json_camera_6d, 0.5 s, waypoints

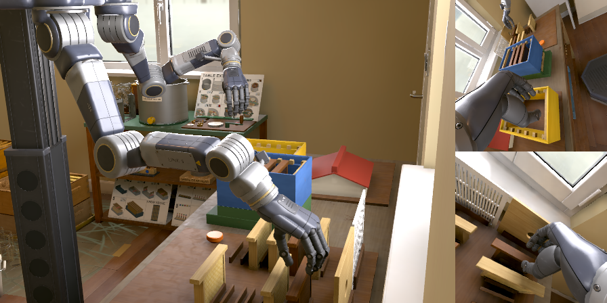R 136 203 989, 10 94 32, 94 2 -34, 28, tips 15 25 124, 21 68 126, 5 69 125, -13 69 122, -27 71 110. L 10 -135 1737, 3 96 27, -14 -27 95, 29, tips 15 -25 124, 21 -69 126, 4 -69 126, -12 -69 121, -28 -71 109. Base. Camera 605, -2 -96 -28
{"right": {"position": [0.136, 0.203, 0.989], "rotation": [0.331, -0.337, 0.881, 0.939, 0.022, -0.345], "gripper": 0.028, "thumb": [0.015, 0.025, 0.124], "index": [0.021, 0.068, 0.126], "middle": [0.005, 0.069, 0.125], "ring": [-0.013, 0.069, 0.122], "little": [-0.027, 0.071, 0.110]}, "left": {"position": [0.010, -0.135, 1.737], "rotation": [-0.990, 0.063, -0.123, -0.136, -0.269, 0.954], "gripper": 0.029, "thumb": [0.015, -0.025, 0.124], "index": [0.021, -0.069, 0.126], "middle": [0.004, -0.069, 0.126], "ring": [-0.012, -0.069, 0.121], "little": [-0.028, -0.071, 0.109]}, "base": [0.000, 0.000, 0.000]}

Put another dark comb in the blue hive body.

{"right": {"position": [0.137, 0.231, 0.997], "rotation": [0.332, -0.336, 0.881, 0.938, 0.022, -0.345], "gripper": 0.028, "thumb": [0.015, 0.025, 0.124], "index": [0.021, 0.068, 0.126], "middle": [0.005, 0.069, 0.125], "ring": [-0.013, 0.069, 0.122], "little": [-0.027, 0.071, 0.110]}, "left": {"position": [0.010, -0.135, 1.737], "rotation": [-0.990, 0.063, -0.123, -0.136, -0.268, 0.954], "gripper": 0.029, "thumb": [0.015, -0.025, 0.124], "index": [0.021, -0.069, 0.126], "middle": [0.004, -0.069, 0.126], "ring": [-0.012, -0.069, 0.122], "little": [-0.028, -0.071, 0.109]}, "base": [0.000, 0.000, 0.000]}
